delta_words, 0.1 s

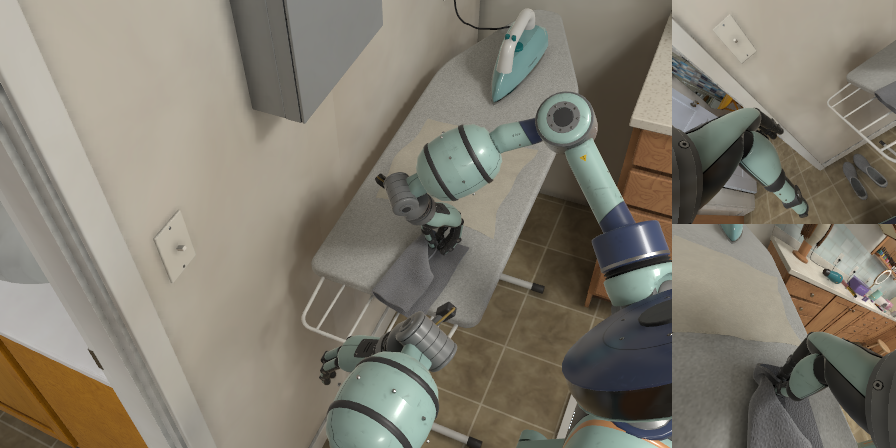R 114 1192 1022, -7 100 -2, 91 8 40, 0, tips 15 38 125, 21 51 126, 4 49 125, -13 47 122. L -35 1036 608, 0 100 0, 89 0 -46, 96, tips 15 12 123, 21 -106 124, 4 -106 125, -13 -107 122. Camera 2097, -6 74 67, 100 8 0

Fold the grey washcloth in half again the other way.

R right 8 up 4 away 3 tipaway 1 ccw 9 tipright 1t504536482i498478489m501490495r500500500 L right 0 tipaway 0
